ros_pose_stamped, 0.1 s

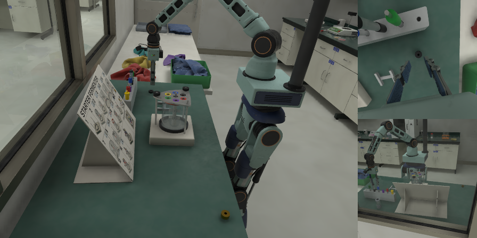R 527 -248 86, 0 0 -100, 4 -100 0, 46. Base. Camera 478 1139 642, -7 -86 -50, -100 4 8
pose: {position: {x: 0.5269, y: -0.2480, z: 0.0860}, orientation: {x: 1.000, y: 0.020, z: -0.001, w: 0.001}}
gripper: {position: 0.0455}
base: {forward: 0.0000, left: 0.0000, turn_left: 0.000}

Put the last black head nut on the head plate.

pose: {position: {x: 0.5317, y: -0.2531, z: 0.0770}, orientation: {x: 0.997, y: 0.077, z: -0.001, w: 0.001}}
